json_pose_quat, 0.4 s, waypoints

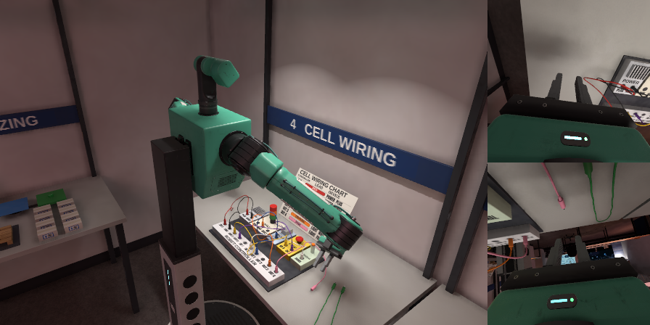R 344 -384 111, -77 -13 -63, 14 -99 4, 27. L 444 449 191, 0 0 -100, 0 -100 0, 27. Base. Camera -508 -1103 1089, 50 76 -42, 83 -55 -1
{"right": {"position": [0.344, -0.384, 0.111], "rotation": [0.048, 0.901, 0.053, -0.428], "gripper": 0.027}, "left": {"position": [0.444, 0.449, 0.191], "rotation": [0.000, -1.000, 0.000, 0.000], "gripper": 0.027}, "base": [0.000, 0.000, 0.000]}

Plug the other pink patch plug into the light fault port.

{"right": {"position": [0.370, -0.376, 0.061], "rotation": [0.037, 0.884, 0.069, -0.460]}}
